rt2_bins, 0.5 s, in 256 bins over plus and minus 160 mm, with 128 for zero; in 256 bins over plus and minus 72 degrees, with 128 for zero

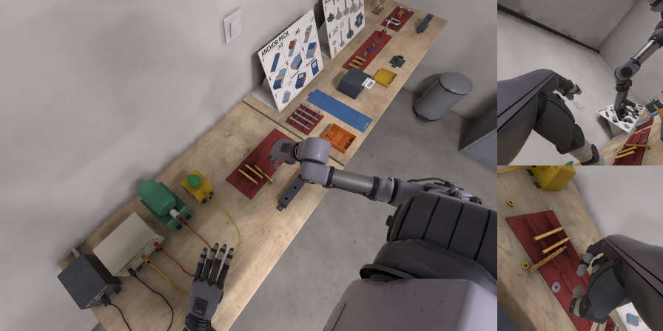R 352 -449 911, 2 -29 -96, 96 26 -6, 7, tips 16 31 109, 22 61 110, 5 44 74, -11 40 66, -27 38 60. L 275 -42 994, 31 -85 -42, -15 40 -91, 96, tips 15 12 123, 26 -105 124, 5 -106 125, -16 -106 122, -40 -102 103. Base. Head -52 63. Camera 199 -50 1669, 28 -36 -89, -78 -62 0

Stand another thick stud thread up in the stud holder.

0 147 136 121 142 124 160 237 128 128 128 128 128 128 128 128 128 128 128 128 128 128 128 128 128 128 128 128 128 0 128 128 128 128 128 128 128 128 128 128 128 128 128 128 128 128 128 128 128 128
